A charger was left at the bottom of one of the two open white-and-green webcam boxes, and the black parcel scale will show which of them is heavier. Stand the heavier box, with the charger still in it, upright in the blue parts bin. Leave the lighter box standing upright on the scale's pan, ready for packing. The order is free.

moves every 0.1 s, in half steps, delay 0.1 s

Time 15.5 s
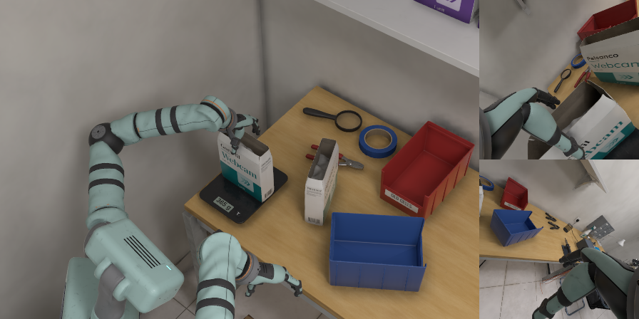C549 R494834444501600501600499507080t513490603i518589604m503589605e464789366 L479869580498600499434498425080t513507604i518415605m504415605e390842561

L497516497i500509500m500509500
L499512499t500501500i500512500m500512500
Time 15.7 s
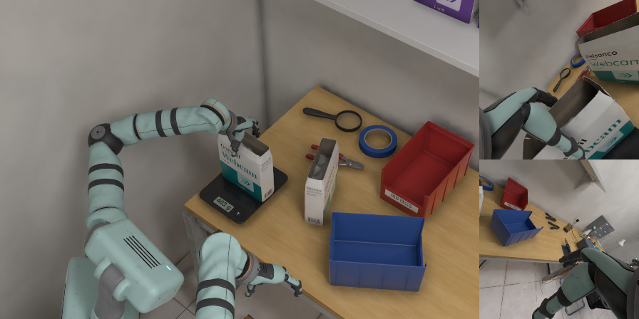C549 R494834443501600501600499507080t513490603i518589604m503589605e464789366 L478871580498600499434498425074t513505605i518419606m504418605e389842561

L499504499t500502500i500511500m500512500
Li500511500m500512500
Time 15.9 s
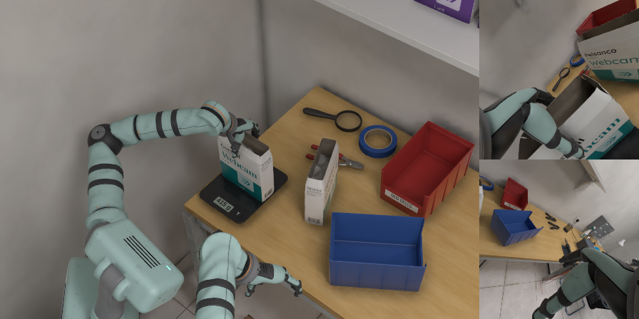C549 R494834444501600501600499507080t513490603i518589604m503589605e464789366 L479872580498600499434498425068t513507604i518427605m504426605e389843561

Lt500491501i500501500m500499500
Lt500480502i500504500m500499500
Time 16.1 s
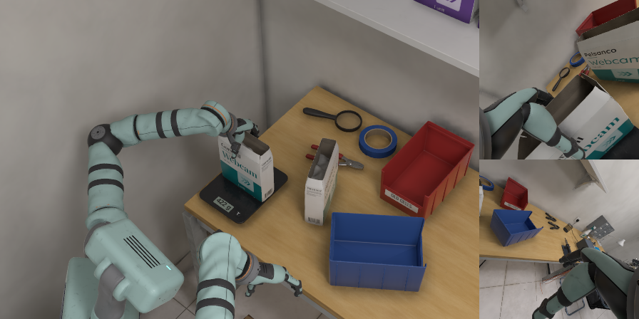C549 R494834444501600501600499507080t513490603i518589604m503589605e464789366 L479872580498600499434498425062t513506605i518431606m504431605e389843561

Lt501471501i499509500m500501500
Lt501474499i499512499m500505499
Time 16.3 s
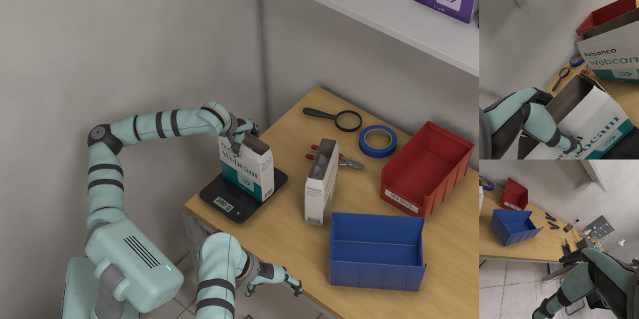C549 R494834444501600501600499507080t513490603i518589604m503589605e464789366 L479872580498600499434498425052t513494606i518431606m504428605e389843561

Lt501477497i499516498m500508499
Li500517497m500508498
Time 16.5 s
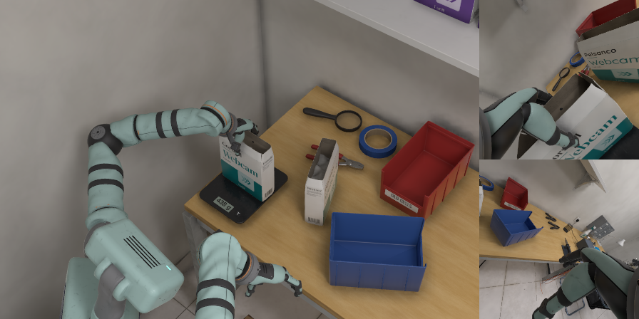C549 R494834443501600501600499507080t513490603i518589604m503589605e464789366 L479872580498600499434498425050t513492606i517431606m504429605e389843561

Lt501478496i500518497
Lt502477496m500508499
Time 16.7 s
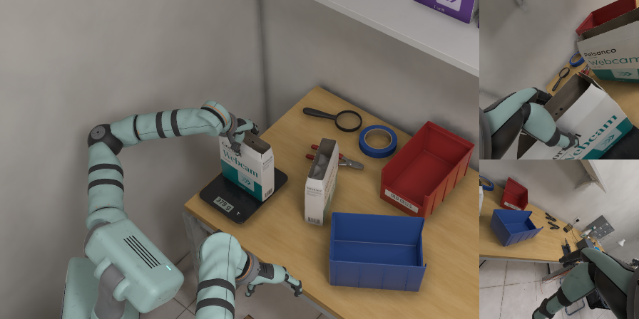C549 R494834444501600501600499507080t513490603i518589604m503589605e464789366 L479872580498600499434498425049t513493606i518432606m504431605e389843561

hold
L499496499
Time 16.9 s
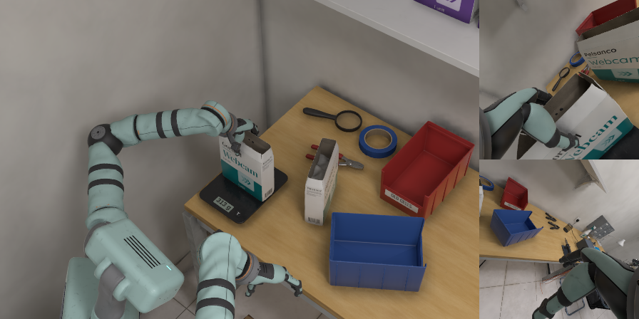C549 R494834444501600501600499507080t513490603i518589604m503589605e464789366 L479872580498600499434498425049t513493605i518432606m504431605e389843561

hold
hold
